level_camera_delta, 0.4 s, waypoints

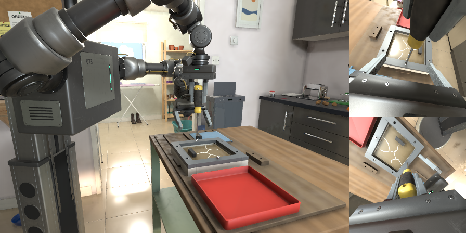R 85 109 724, 0 100 0, -93 0 37, 32. L 78 210 742, 23 61 -75, -96 0 -29, 110. Base. Camera 1216, 0 23 97, 100 0 0

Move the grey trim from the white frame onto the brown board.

R498502502500401500468 L500500500 B500500500
